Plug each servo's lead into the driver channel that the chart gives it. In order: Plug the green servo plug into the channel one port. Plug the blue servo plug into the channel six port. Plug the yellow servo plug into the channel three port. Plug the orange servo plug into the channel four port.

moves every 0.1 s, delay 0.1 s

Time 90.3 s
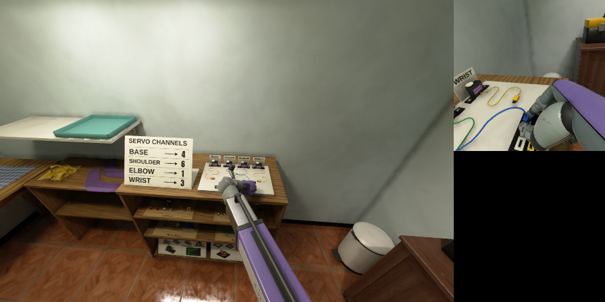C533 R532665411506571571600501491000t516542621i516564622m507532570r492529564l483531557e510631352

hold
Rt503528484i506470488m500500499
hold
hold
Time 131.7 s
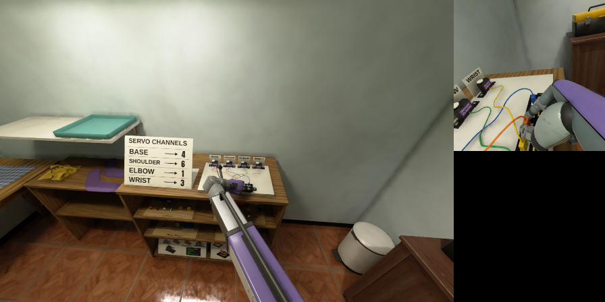C533 R518663413510565576598505482000t514540622i516562622m507533572r492529564l483531558e495631355

R501503499500500499500i501492498r499500500
Rt500511496i501490498r499500499
Rt500512495i502487497m500500499l501500500
Rt500514494i502486496r500500498
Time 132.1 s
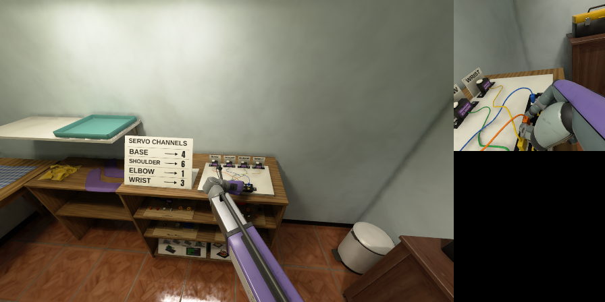C533 R518664413511564576598504482000t515540622i516563622m507533572r492529565l483531558e495632355

Rt500516493i502485496m500500498
Rt500517492i502483495
Rt502525488i505475491m500499500
Rt503529484i506469487
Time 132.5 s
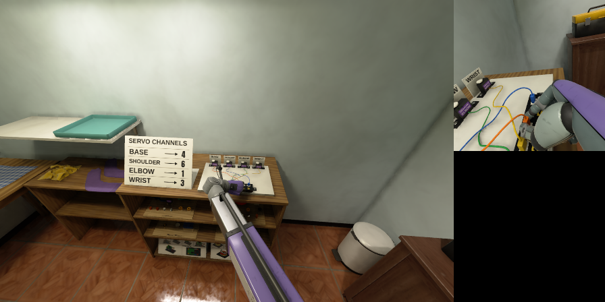C533 R518664413511564576598504482000t515541622i516562622m507533570r492529564l483531557e495632355

Rt503529484
Rm500500499
Rt503530483
hold
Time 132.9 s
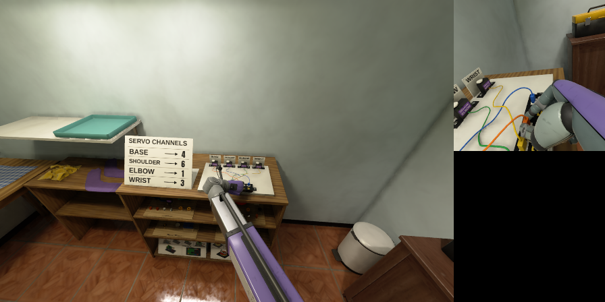C533 R518664413511564576598504482000t515540622i516561622m507532571r492529564l483531557e495632355

hold
R500502500500500499500
R500504499
R500505499500500498500
R500506500
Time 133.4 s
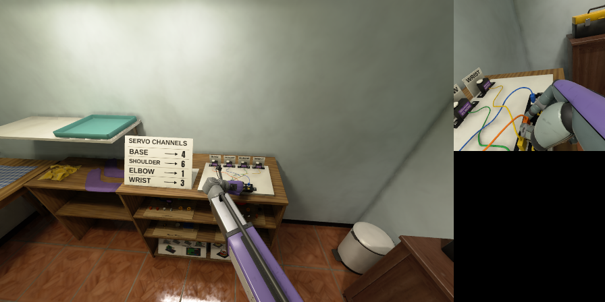C533 R518664413512564576598503482000t515541622i516561622m507532570r492529564l483531557e495633355

R500507500499500498500
R500507500
R500507500499500499500
Rt501529484
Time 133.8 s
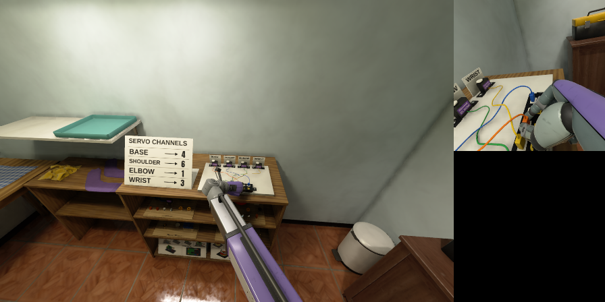C533 R518666413514564576598500482000t516541622i516561622m507532570r492529564l483531557e494635355

R501500500500500500500
R501499500500500501500
hold
R501501500
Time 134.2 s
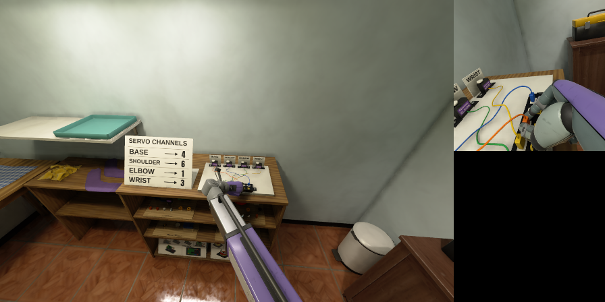C533 R518665413514563576598500482000t515541621i516562622m507532570r492529564l483531557e494635355

hold
hold
hold
R501499500499500504500
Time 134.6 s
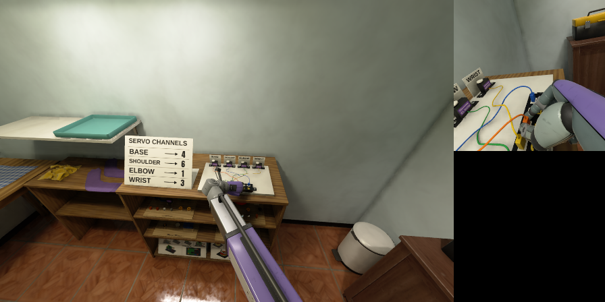C533 R518665413513564576598501482000t515541621i516562622m507532570r492529564l483531557e494634355

R501497500500501506500
R501497500500500505500
Rt501526486i505472489
R501499499t500518492i503481494m500500499r500500498l500500499
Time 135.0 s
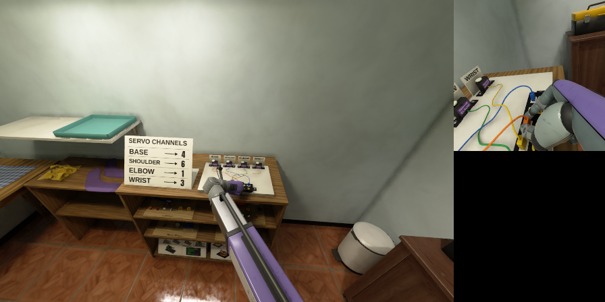C533 R516663417510564576598506482000t513541621i516562622m507532570r492529564l483531557e493630359

R501500499t500513495i502485496
Rt501516493i503482495l501500500
Rt501515493i503483495
Rt501519492i503480494
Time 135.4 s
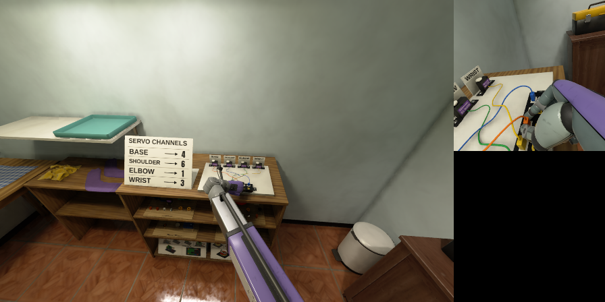C533 R518665413510564576598506482000t512540622i516562622m507533570r492529563l483531556e495632355

Rt502522490i503478493
Rt503524488i504474491
Rt501513495i502487497
Rt500501500i500501500r499500500l499500500
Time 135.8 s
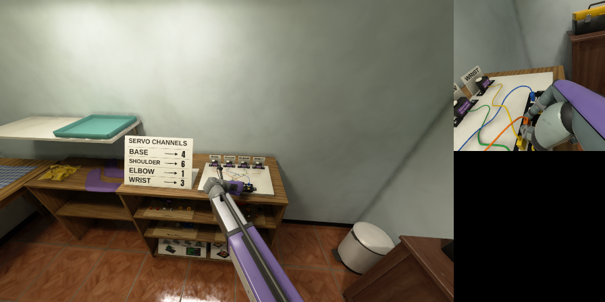C533 R518665413510564576598506482000t512540622i517560622m507533570r493529563l483531556e495633355

Rt500499500i499502500r499500500l499500500
Ri499501500r501500500l501500500
Rt500499500i500501500r501500500l501500500
Rt499498500i499501500
